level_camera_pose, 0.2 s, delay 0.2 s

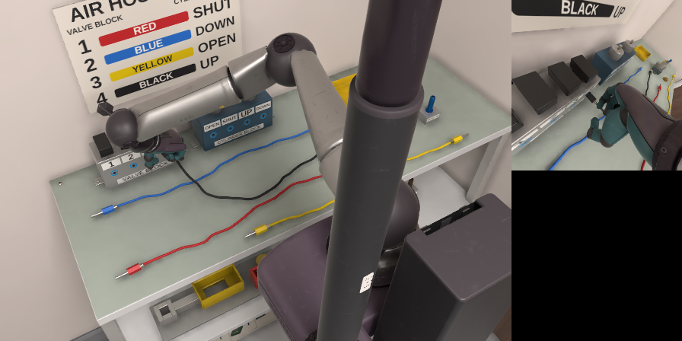R -255 882 842, -18 98 6, 64 7 77, 10, tips 18 29 106, 18 65 108, 7 44 74, -10 40 66, -21 39 59. Base. Camera 964, -2 74 67, 100 3 0
R436721461482598506564507577010t500500500i500500500m500500500r500500500l500500500 B500500500

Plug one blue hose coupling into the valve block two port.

R429719454480598502533505594010l501500500
